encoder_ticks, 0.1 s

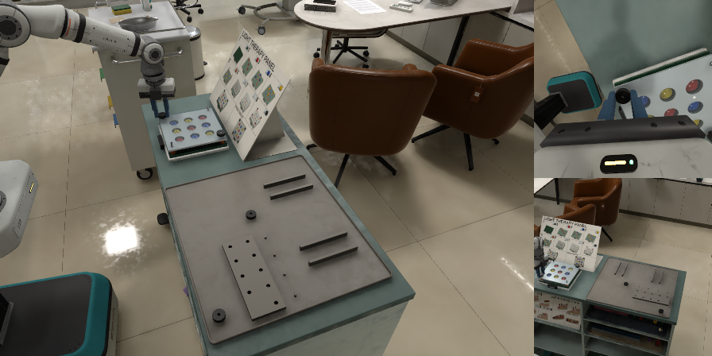R joints -25 35 85 1 59 -58, 602 258 71, 0 1 -100, 99 -12 0, 26. Torso joints 455. Base. Camera 691 -918 781, 18 73 -66, 97 -22 1
1760,2449,3018,2054,2724,1390,26,455,0,0,2048

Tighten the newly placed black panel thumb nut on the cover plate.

1760,2449,3018,2054,2724,1390,0,455,0,0,2048
